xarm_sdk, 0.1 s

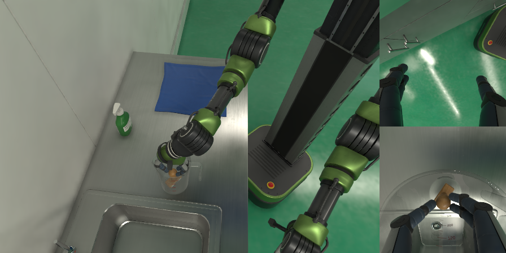R 751 -35 1002, 2 -3 -100, -74 67 -3, 24, tips 0 -21 145, 12 20 147, -12 20 146. L 585 366 884, 3 1 -100, -96 -27 -3, 126, tips 0 75 145, 12 -74 147, -12 -74 147. Camera 923 295 1806, -34 -45 -83, -79 61 -1
right.set_servo_cartesian([750.9, -34.6, 1001.9, -178.0, -0.2, -132.1])
right.set_gripper_position(163)
right.move_thumb(0.0, -21.3, 145.5)
right.move_index(11.5, 20.0, 147.2)
right.move_middle(-11.5, 19.9, 146.5)
left.set_servo_cartesian([585.3, 365.5, 883.7, -178.2, 0.0, -74.3])
left.set_gripper_position(850)
left.move_thumb(0.0, 75.2, 145.4)
left.move_index(11.5, -74.1, 146.5)
left.move_middle(-11.5, -74.1, 146.5)

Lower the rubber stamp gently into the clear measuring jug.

right.set_servo_cartesian([751.0, -34.4, 1002.8, -178.1, -0.2, -132.0])
right.set_gripper_position(187)
right.move_thumb(0.0, -23.9, 145.3)
right.move_index(11.5, 19.1, 146.1)
right.move_middle(-11.5, 22.9, 146.6)
left.set_servo_cartesian([585.1, 365.6, 883.8, -178.2, 0.0, -74.3])
